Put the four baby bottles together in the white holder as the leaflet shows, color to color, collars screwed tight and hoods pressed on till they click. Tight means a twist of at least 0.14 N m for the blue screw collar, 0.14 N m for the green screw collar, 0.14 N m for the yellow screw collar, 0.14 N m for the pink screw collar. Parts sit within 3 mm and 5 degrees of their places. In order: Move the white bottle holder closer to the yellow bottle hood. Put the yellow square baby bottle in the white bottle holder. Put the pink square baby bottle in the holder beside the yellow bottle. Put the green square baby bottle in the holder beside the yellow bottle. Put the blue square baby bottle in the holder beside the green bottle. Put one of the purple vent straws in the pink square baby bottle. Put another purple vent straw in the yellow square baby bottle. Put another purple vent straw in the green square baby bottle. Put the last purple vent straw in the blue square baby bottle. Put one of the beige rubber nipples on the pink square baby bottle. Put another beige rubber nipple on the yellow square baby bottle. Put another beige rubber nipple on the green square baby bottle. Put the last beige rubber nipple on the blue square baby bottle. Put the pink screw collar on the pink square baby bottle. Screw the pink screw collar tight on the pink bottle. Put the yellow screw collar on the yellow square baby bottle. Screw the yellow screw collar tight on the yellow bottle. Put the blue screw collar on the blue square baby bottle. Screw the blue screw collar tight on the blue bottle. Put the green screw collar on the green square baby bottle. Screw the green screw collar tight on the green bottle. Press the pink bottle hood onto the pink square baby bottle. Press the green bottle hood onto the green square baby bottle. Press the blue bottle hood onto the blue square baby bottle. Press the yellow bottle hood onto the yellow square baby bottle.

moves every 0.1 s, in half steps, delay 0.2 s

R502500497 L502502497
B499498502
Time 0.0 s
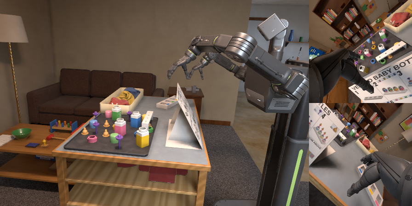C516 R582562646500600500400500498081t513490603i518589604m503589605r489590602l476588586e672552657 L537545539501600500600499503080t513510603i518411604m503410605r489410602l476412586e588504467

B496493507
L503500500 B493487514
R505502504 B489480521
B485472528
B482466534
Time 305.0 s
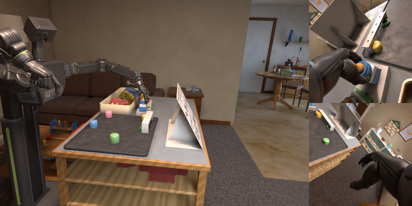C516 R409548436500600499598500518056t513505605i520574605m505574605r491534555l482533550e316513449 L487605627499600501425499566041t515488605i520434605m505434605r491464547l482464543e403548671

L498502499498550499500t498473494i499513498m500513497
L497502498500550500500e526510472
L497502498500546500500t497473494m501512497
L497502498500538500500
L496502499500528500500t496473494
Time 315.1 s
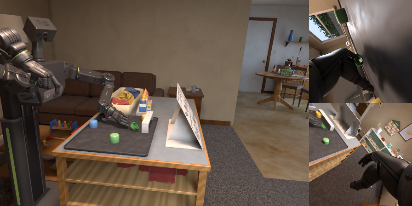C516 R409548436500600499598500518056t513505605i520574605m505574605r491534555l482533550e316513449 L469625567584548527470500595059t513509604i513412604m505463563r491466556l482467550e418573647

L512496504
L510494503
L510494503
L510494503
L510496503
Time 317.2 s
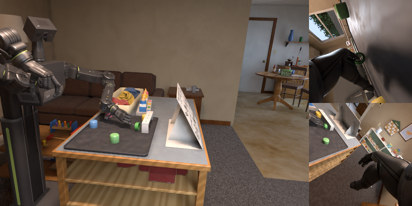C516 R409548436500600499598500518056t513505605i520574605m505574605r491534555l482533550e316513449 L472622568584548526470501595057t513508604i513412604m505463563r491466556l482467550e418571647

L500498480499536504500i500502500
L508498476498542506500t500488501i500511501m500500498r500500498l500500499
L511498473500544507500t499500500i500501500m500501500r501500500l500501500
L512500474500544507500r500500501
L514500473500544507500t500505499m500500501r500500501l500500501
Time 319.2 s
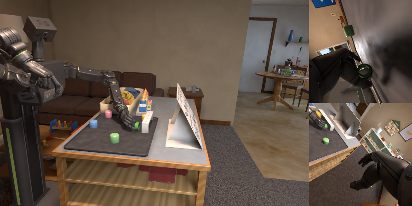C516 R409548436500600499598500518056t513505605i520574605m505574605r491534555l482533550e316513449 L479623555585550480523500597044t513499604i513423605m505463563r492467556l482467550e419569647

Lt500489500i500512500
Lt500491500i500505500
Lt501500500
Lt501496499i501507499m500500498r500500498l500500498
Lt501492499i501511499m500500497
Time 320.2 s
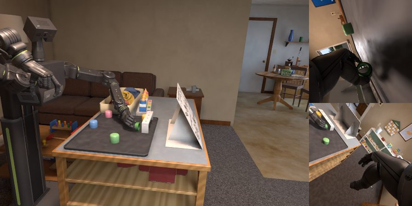C516 R409548436500600499598500518056t513505605i520574605m505574605r491534555l482533550e316513449 L481622555585549482521500598028t513489604i513434605m505463559r492467553l482466547e419570646

L484476498498458506500m500500497r500500498
L481480498496466515500
L482486501493474525500t500489499m500500498r500500498l500500498
L482486501490480533500
L482488501488484539500m500499498r500499498l500499498
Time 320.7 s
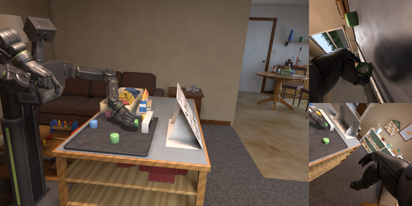C516 R409548436500600499598500518056t513505605i520574605m505574605r491534555l482533550e316513449 L479617554585553503495502600028t513489604i512434605m505463555r492467550l482466545e422565643

L482490501485486542500
L482492501484488543500e503458500
L482492501483488542500e503454500
Re503498500 L482492501483486542500i502511499r499499499e502456497
L479496501484486543500
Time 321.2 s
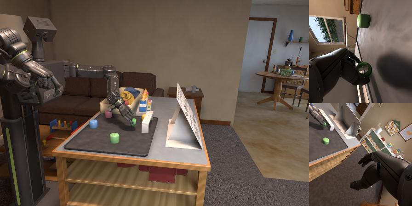C516 R409548436500600499598500518056t513505605i520574605m505574605r491534555l482533550e316513449 L475616554566575506482508598028t513489604i512434605m505462553r492466548l482465543e423558642

L479498501484488543500
L478500503484488543500
L478500503484488543500
L478500503484486543500
L478500503484486543500
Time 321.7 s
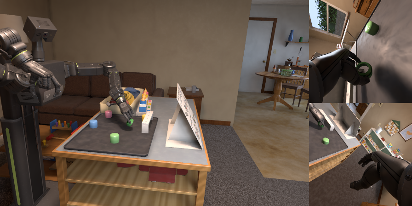C516 R409548436500600499598500518056t513505605i520574605m505574605r491534555l482533550e316513449 L470616554540592501470512595028t512489604i513434605m505462553r491465547l482465543e423551642

L478500503484486543500
L479502504484488543500
L479502504485488542500
L480504503485488542500
L479506501484486543500
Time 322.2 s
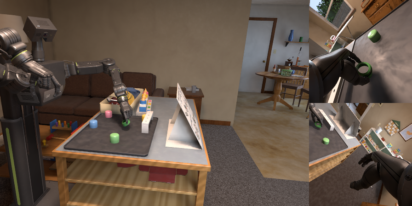C516 R409548436500600499598500518056t513505605i520574605m505574605r491534555l482533550e316513449 L464616554510599493458511590028t512489604i513434605m505462553r491465547l482465543e423546641

L479506501484488543500
L478508503484488543500
L481508505483488542500e496538515
L482510504483486542500
L482514504485488539500
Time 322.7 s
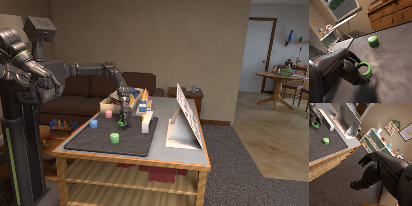C516 R409548436500600499598500518056t513505605i520574605m505574605r491534555l482533550e316513449 L460617554481596482447505585028t512489604i513434605m505462553r491465547l482465543e422552644

L480520503488492531500
L482526504493494520500
L488530503
L493528502
L496526502
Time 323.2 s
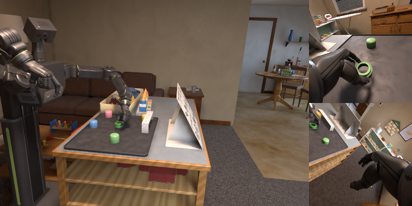C516 R409548436500600499598500518056t513505605i520574605m505574605r491534555l482533550e316514449 L455621554461588472441499580028t512489604i513434605m505462553r491465547l482465543e421560646

L499520502t501488499r500499500
L499518502
L499514502
hold
hold
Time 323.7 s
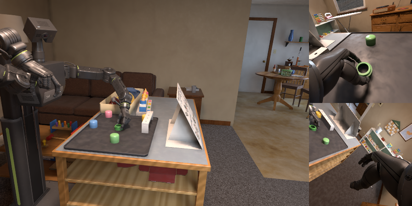C516 R409548436500600499598500518056t513505605i520574605m505574605r491534555l482533550e316514449 L455625554461587471440499580028t512489605i513434605m505462553r491464547l482465543e421563645

hold
L499502502t501491499i500509499
Lt500497500i500503500
Lt500501500i500499500
Lt500501500
Lt500502500i500498500
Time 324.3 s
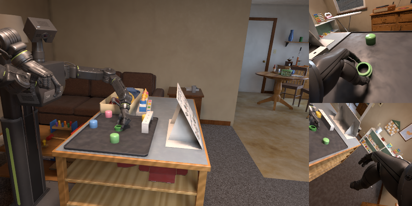C516 R409548436500600499598500518056t513505605i520574605m505574605r491534555l482533550e316514449 L455626554461587471440499580029t512490605i513433606m505462553r491464547l482465543e421564645

Lt500502500i500498500
Lt500505500i500494500m500500501r500501501l500500501
Lt500508500i500491500m500501505r500502503l501502502
Lm500502506r500501505l500501503
Lm500501506
Lm500500505r500500502l500501505
Lr500500502
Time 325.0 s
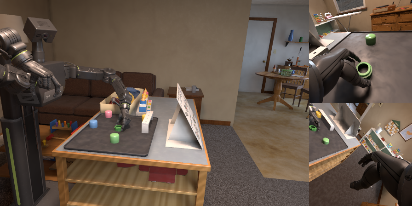C516 R409548436500600499598500518056t513505605i520574605m505574605r491534555l482533550e316514449 L455626554461587471440499580042t512498605i513423606m505464557r491466550l482467545e421564645

L499500502500498500500
L497494500505492496500r500500502
L496486499512484491500r500500502
L494478498519476485500
L493474500525472481500e512368459
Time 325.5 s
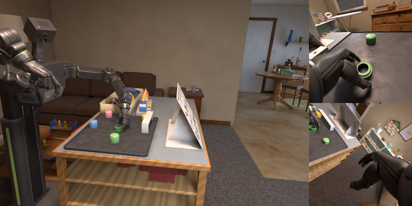C516 R409548436500600499598500518056t513505605i520574605m505574605r491534555l482533550e316514449 L455625554461588472439499580044t512500605i513422606m505464562r491466554l482468550e421563645

L492472501526470480500e507374452
L492474501526468480500e501410463
L493474500524466478500e500456477
L496474499524466478500e502482481
L497472498526464477500e504484475
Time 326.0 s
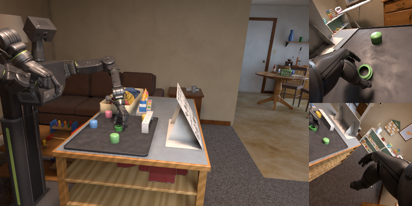C516 R409548436500600499598500518056t513505605i520574605m505574605r491534555l482533550e316513449 L455621554477595481425495566044t512500605i513422606m505464562r491466555l482468550e423541638

L498474496524466478500e505478464
L496482495522472481500
L497490498517478485500
L497496500510486490500
L496500502506492495500
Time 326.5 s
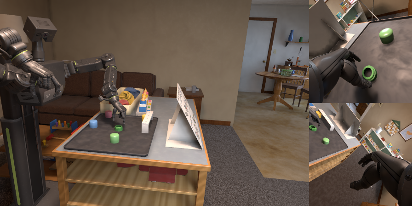C516 R409548436500600499598500518056t513505605i520574605m505574605r491534555l482533550e316513449 L455616554495600495411498546044t512500605i513422606m505464562r491466555l482468550e424537633

L498500503
hold
hold
hold
Li500499500m500500501
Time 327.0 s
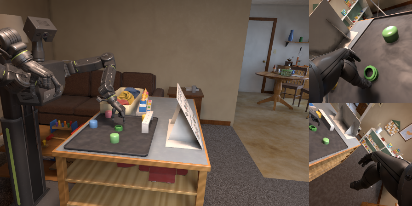C516 R409548436500600499598500518056t513505605i520574605m505574605r491534555l482533550e316513449 L454615554499600500408499540044t512500605i513422606m505464562r491466555l482468550e424536630

Lt500502500i502496500m500499510
Lt500506500i504492500m499489529
Lt500509499i506491499m499463539
Lt500508498i505493498m500451530
Li503497499m501465513
Lm501479501
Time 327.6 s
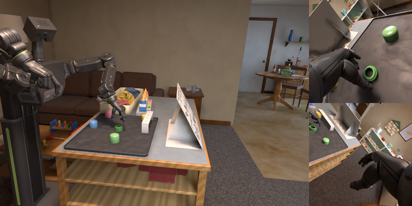C516 R409548436500600499598500518056t513505605i520574605m505574605r491534555l482533550e316513449 L454615554499600500408499540073t512508604i519412605m504431604r491466555l482468550e424536630

Lt500501500
hold
hold
hold
L499504502t500498501i500501501m500501501
L499518502t500491501i500508501m500507500
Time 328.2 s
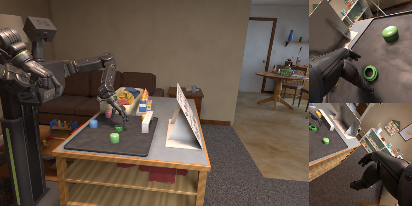C516 R409548436500600499598500518056t513505605i520574605m505574605r491534555l482533550e316513449 L454615554499600500408499540080t512511603i520411604m505411605r491466555l482468550e424536630

L499534502498500499500m500512500
L497548500t501490501
L499552502i500504500
L498546503t500502501i500502500m500501500
L498536503t500496501i500506501m500505500r500500498l501499499
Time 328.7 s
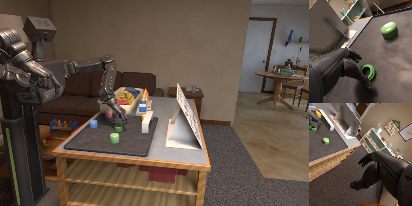C516 R409548436500600499598500518056t513505605i520574605m505574605r491534555l482533550e316513449 L455620553499600500408499540067t513501605i520419605m505422605r491466555l482468550e425539630

L498522503t500503498i500504500r500500501l501500500
L499514502t500496499i500509500m501510500r500500501
Lt500495498i500509499m501512500l500500501e500494493
L499504502t500492499i500511500m500511500
Lt500490500i500505500m500505500
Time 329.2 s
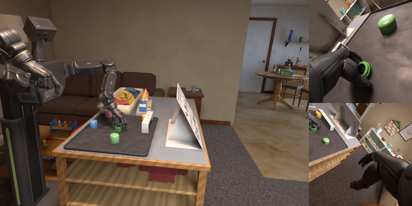C516 R409548436500600499598500518056t513505605i520574605m505574605r491534555l482533550e316513449 L455626554499600499408500540055t513498605i520429606m505430605r491466555l482468550e426544629

Lt500501500i500505500m499500500
Lt500495500i500502500m500503499
Lt500485499i499507499m500509498r500500498l500500498
L498492503t501474496i499511498m500513496
L498476506t502473495i499512497r500500497l501500498
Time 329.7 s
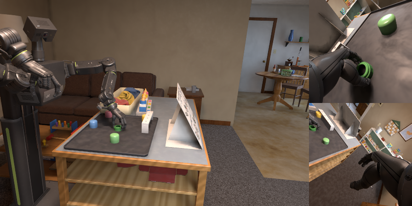C516 R409548436500600499598500518056t513505605i520574605m505574605r491534555l482533550e316513449 L455626554499600499408500540044t513493605i520436606m505437605r491466556l482467550e426544628

L504454518500496500500t502473495i499513497m500514496l501499498
L512436540500492500500i499514497m500515496r500500498
L523428566500482500500r500500498l500500498
L530430589500474500500t502473494r500500498l500500498e467446568
L535436605500468500500e462450572
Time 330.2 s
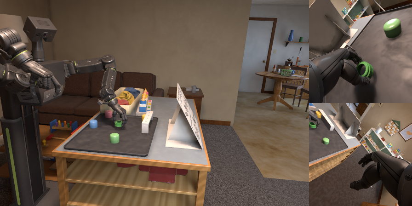C516 R409548436500600500598500518056t513505605i520574605m505574605r491534555l482533550e316513449 L456617559500600499407500536041t513492605i520438605m506438605r492466552l482466547e424538634

L536442616500466500500t502472494i498513497m499514495r500500498l500500498
L537446619500466500500e455480584
L534450622502466501500e454498586
L536450624502466501500r500499498l500499499e452502582
L536452624502466501500e452494569
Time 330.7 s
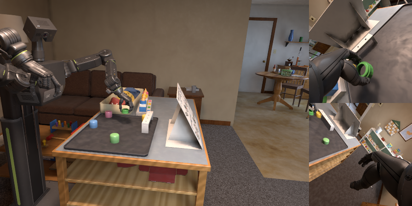C516 R409548436500600500598500518056t513505605i520574605m505574605r491534555l482533550e316513449 L463605579500600499401500516041t513491604i520438605m505438605r492466549l482467544e417532647

L539450623501466498500
L539450623501464498500
L540448625501464498500
L540450625502464501500
L539450623502466501500e464492533
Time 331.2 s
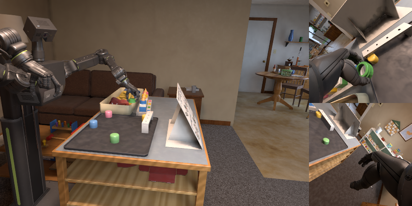C516 R409548436500600500598500518056t513505605i520574605m505574605r491534555l482533550e316513449 L471595604500600499400500491041t513491604i520438605m505438605r492465548l482466543e407531663

L540452622502466501500e472492524
L540454622501464498500e475492519
L542460623501462498500e483496512
L541474620501462498500e491500508
L539496616503464500500e500506503
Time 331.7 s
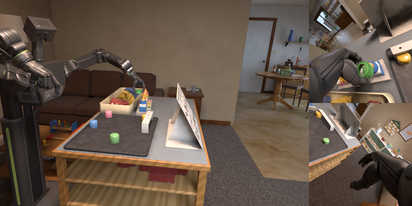C516 R409548436500600499598500518056t513505605i520574605m505574605r491534555l482533550e316513449 L480584629500600499406499467041t513491604i520438605m505438605r492465548l482466543e400531670

L532522596503472500500e504512501
L520546569503482500500e506520502
L511554539e506530505
L504548518e506528505
L500532507e506520502
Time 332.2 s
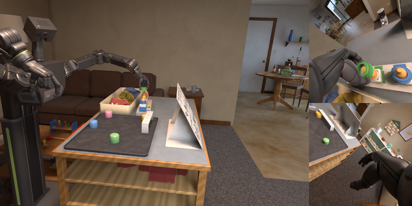C516 R409548436500600499598500518056t513505605i520574605m505574605r491534555l482533550e316513449 L487586649500600499414499448041t513491604i520438605m505438605r492465548l482466543e399533671

L498520503t503472494r500499499l500499499
hold
hold
hold
hold
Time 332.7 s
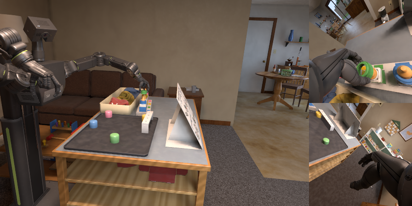C516 R409548436500600499598500518056t513505605i520574605m505574605r491534555l482533550e316513449 L487592651500600500415500448041t514491604i520437605m505438605r492464547l481465542e399537672

hold
hold
L498500499
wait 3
L502518497510500507500
L506532495520500513500
L509544492529500518500
L507542490529500518500
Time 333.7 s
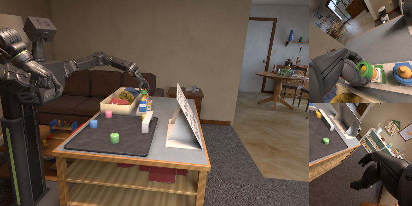C516 R409548436500600499598500518056t513505605i520574605m505574605r491534555l482533550e316513449 L487592651499600501415500448041t514491604i520437605m505438605r492464547l481465542e400537672

L502536494523500513500
L498528499
L498518503
L496512505
L495510506497500498500
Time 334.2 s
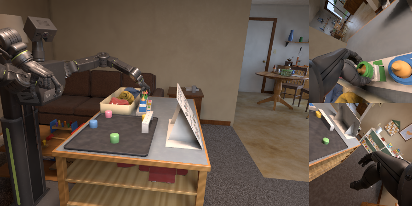C516 R409548436500600499598500518056t513505605i520574605m505574605r491534555l482533550e316513449 L489600650488598518415500447041t514491604i520437605m505439605r492464547l481465542e408538664

L494508508491500495500
L493508510479500489500
L493510510471500482500t501473494
L492510507472500484500
L495508506480500487500e475522529
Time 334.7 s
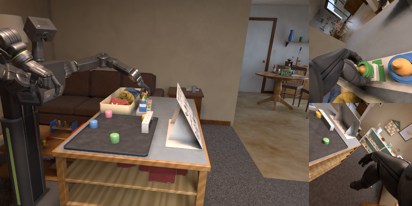C516 R409548436500600499598500518056t513505605i520574605m505574605r491534555l482533550e316513449 L488602651491599514415500447041t514491604i520437605m505439605r492464547l481465542e406539666

hold
hold
hold
hold
L498496503493500500500
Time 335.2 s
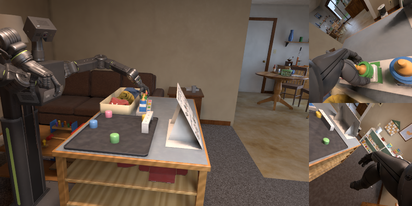C516 R409548436500600499598500518056t513505605i520574605m505574605r491534555l482533550e316513449 L488602651500600501415500448041t513492604i520438605m505439605r492464547l481465542e401542672

L496482505487500497500
L496466505
L498452503
L498454503
L500462500498500499500
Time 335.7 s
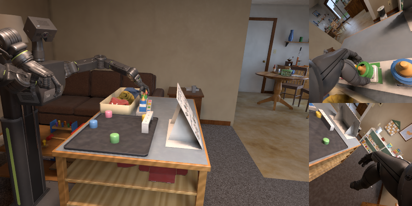C516 R409548436500600499598500518056t513505605i520574605m505574605r491534555l482533550e316513449 L488599652501600496415498448041t513492604i520438605m505439605r492464547l481465542e399542674

L500478500
L499490502
hold
hold
hold
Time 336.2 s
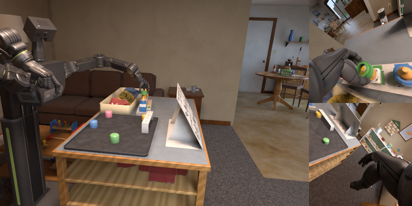C516 R409548436500600499598500518056t513505605i520574605m505574605r491534555l482533550e316513449 L488593652501600495415498448041t513492604i520438605m505439605r492464547l481465542e398541674

L500506497508500503500
L500512493517500508500
L502516491521500511500
L502520491525500514500
L502526491526500515500
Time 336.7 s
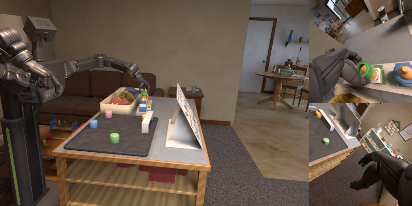C516 R409548436500600499598500518056t513505605i520574605m505574605r491534555l482533550e316513449 L488593651499600500415499448041t513492604i520438605m505439605r492464547l481465542e400540673

L502532491528500516500
L501532496521500511500e532494464
L498526499
L499518502
L496512505
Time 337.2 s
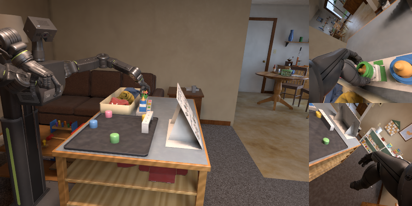C516 R409548436500600499598500518056t513505605i520574605m505574605r491534555l482533550e316513449 L489599650488598518415499447041t513492604i520438605m505439605r492464547l481465542e407539665

L495510506497500498500
L493508510491500495500
L493508510481500488500
L493510510471500482500
L494510508472500484500
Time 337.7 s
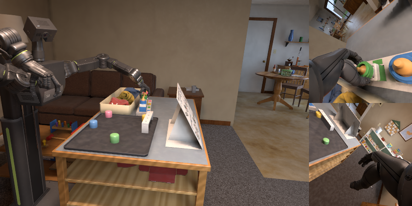C516 R409548436500600499598500518056t513505605i520574605m505574605r491534555l482533550e316513449 L488601651491599514415499447041t513492604i520438605m505439605r492464547l481465542e406540667

L495508506480500487500
hold
hold
hold
Li498513497m500512496
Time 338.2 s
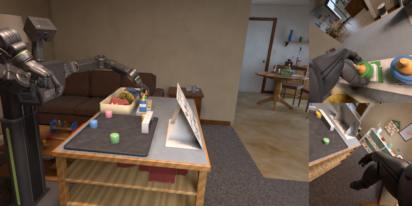C516 R409548436500600499598500518056t513505605i520574605m505574605r491534555l482533550e316513449 L488603652499600501415500448041t513492604i520438605m505439605r492464547l481465542e401543672

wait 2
L499504502497514500500
L499508502496528499500
L499508502496538499500
L499506502497544498500
L500504500498546499500
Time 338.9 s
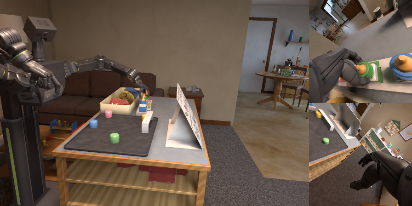C516 R409548436500600499598500518056t513505605i520574605m505574605r491534555l482533550e316513449 L488603652499600499410499456041t513492604i520438605m505439605r492464547l481465542e400543673

L498504499498546499500
L498504499500546500500
L498504499500546500500t500473494e490500507
L497504500500546500500
L497504500500548500500
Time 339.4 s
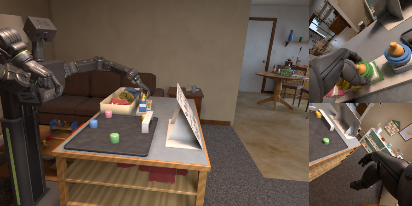C516 R409548436500600499598500518056t513505605i520574605m505574605r491534555l482533550e316513449 L488604651499600499401499487041t514491604i520437605m505439605r492464547l481465542e396545676

L497504500498548499500
L498504499498548499500
L498504499500546500500
L498504499500546500500
L498504499500546500500
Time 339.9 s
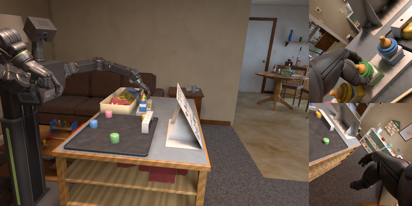C516 R409548436500600499598500518056t513505605i520574605m505574605r491534555l482533550e316513449 L488604651499600499403500524040t513491604i520437605m505438605r492464547l481465542e395547677

L497504500499546502500
L497504500499546502500
L497504500500548500500
L497504498500548500500
L497504498500548500500e526508480
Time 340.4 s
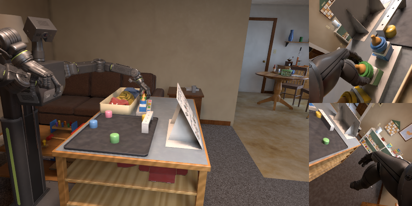C516 R409548436500600499598500518056t513505605i520574605m505574605r491534555l482533550e316513449 L488604651499600499414499551040t513491604i520437605m505438605r492464547l481465542e397550676

L497504498500548500500
L497504498500548500500
L496504499500548500500
L496504499502546501500
L498504499502546501500
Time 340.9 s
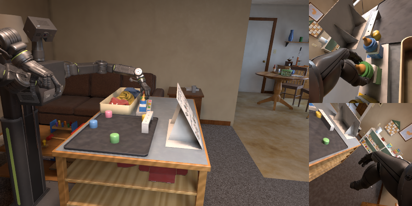C516 R409548436500600499598500518056t513505605i520574605m505574605r491534555l482533550e316513449 L488604650499600500439500580040t512491604i520437605m505438605r492464547l481465542e403553672

L498504499502544501500t501480497i499511498m500510497
L497504500502532501500t500493500i499504500m500503500
L496504499502510501500t500501500i500499500m500499500
Re502498501 L498504503502466501500i500498500e474486528
L498504506500422503500t500501500i500498500m500498500
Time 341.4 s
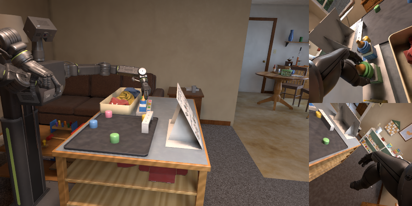C516 R409548436500600499598500518056t513505605i520574605m505574605r491534555l482533550e316513449 L488604650499600500462499592042t513493604i520437605m505438605r492464547l481465542e409555666

L498504506500392500500t500501500i500498500m500498500
L495500504498378499500t500504500i500494500m500492500r500501501l500501501
L494500501498374496500t500505500i500490500m500488500r500502503l501502502e447456540
L496498499498374496500t500502500i500492500m500492500r500501505l500501503
L496498499498374496500t500499500i500497500l500500504
